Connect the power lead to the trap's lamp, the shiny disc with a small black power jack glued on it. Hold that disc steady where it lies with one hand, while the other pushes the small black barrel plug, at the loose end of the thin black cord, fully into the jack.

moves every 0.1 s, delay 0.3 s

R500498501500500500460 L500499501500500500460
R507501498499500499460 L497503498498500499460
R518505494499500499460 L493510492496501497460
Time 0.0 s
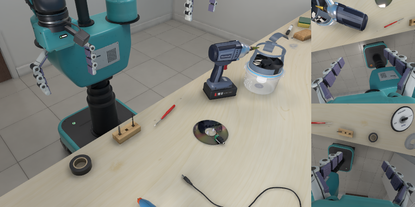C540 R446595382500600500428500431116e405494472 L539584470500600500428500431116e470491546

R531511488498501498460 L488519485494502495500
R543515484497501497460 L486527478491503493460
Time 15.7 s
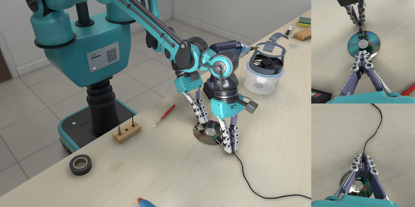C540 R558650378518593467412500453009e465552452 L541652409536571439414500449000e493529494

hold
hold
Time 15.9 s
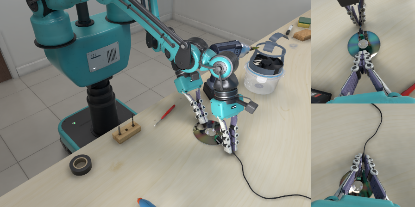C540 R558651377517593467412500453009e465553452 L541652409536571439414500449000e493529494

hold
R500499501500499500500
R500499502500498500500
R500499504
R499499504
R498499505
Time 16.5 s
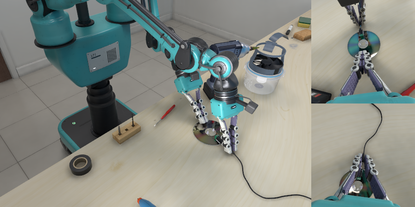C540 R558651377518593467412500453009e465553452 L541652409536571439414500449000e493529494

R497499505
R497499506
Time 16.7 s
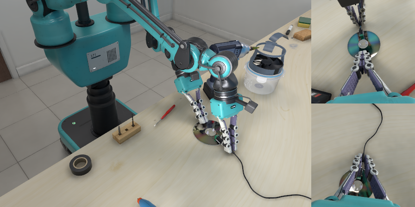C540 R558651378518593467413500451009e465552452 L541652409536571439414500449000e493529494

R497499506
R496500506
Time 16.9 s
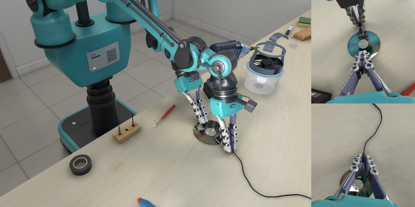C540 R558650379518593467413500451009e465551452 L541652409536571439414500449000e493529494

R496500507
R496500507
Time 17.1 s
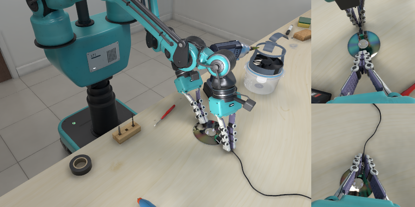C540 R557650380518593467413500451009e464550453 L541652409536571439414500449000e493529494

R496500508
R496500508
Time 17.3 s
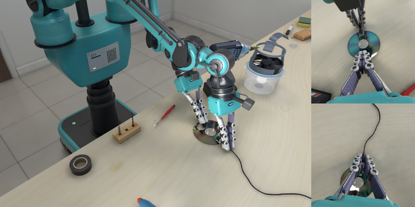C540 R557650380519592467413500451009e464549453 L541652409536571439414500449000e493529494

R501499500 L500499500500500500500
hold
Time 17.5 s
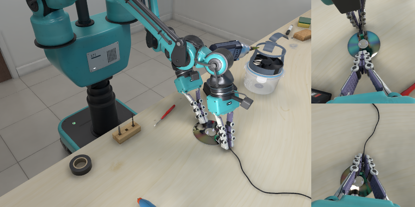C540 R556650381519592467413500451009e464548453 L541652409536571439414500449000e493529494

R502499498
hold
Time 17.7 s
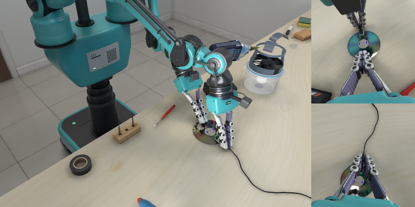C540 R555650382519592466413500451009e464547454 L541652410536571440414500449000e493529494

hold
hold
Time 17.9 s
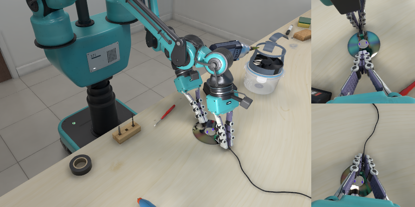C540 R556650382518593467413500451009e464548453 L541652410536571439414500449000e493529495

R500499500
hold
